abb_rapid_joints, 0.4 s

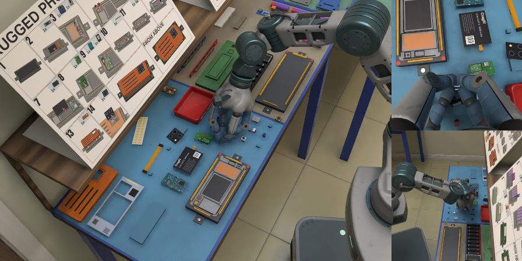R joints 100 -76 35 88 -43 44 87, 509 -176 26, 26 43 -87, 28 -89 -35, 8, tips 0 -11 159, 11 0 160, 0 16 157, -17 0 158. Torso joints 483. Base. Camera 434 551 1061, 12 -58 -81, -99 -10 -8
MoveAbsJ [99.7,-75.9,35.2,87.7,-43.3,43.6,86.9], vmax, fine, tool0;
g_MoveTo 8.0;
Set_thumb [0.0,-10.5,159.2];
Set_index [10.6,0.0,159.5];
Set_middle [0.0,16.5,157.5];
Set_ring [-16.9,0.0,157.6];
Set_torso [482.9];
Set_base [0.0,0.0,0.0];

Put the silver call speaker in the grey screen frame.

MoveAbsJ [99.6,-75.8,34.9,87.7,-43.5,43.8,87.1], vmax, fine, tool0;
g_MoveTo 0.0;
Set_thumb [0.0,-4.5,154.0];
Set_index [-0.6,0.0,152.4];
Set_middle [0.0,6.4,152.4];
Set_ring [-6.9,0.0,152.6];
